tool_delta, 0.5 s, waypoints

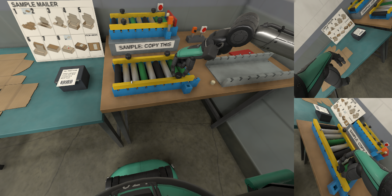R 144 299 340, 0 100 -1, -71 0 71, 5, tips 1 33 124, 29 62 126, 7 44 69, -10 42 62, -22 41 56. L -586 180 22, 0 100 1, -2 1 -100, 46, tips 15 -16 124, 24 -78 126, 7 -77 125, -10 -40 66, -22 -39 59. Base. Head -10 45. Camera 1243, 2 82 58, 100 -3 0

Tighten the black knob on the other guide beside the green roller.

R500500500500500500513t512490500i490509500m500500500r500500500l500500500 L500500500500500500499t500499500i500500500m500500500r500500500l500500499 E499500
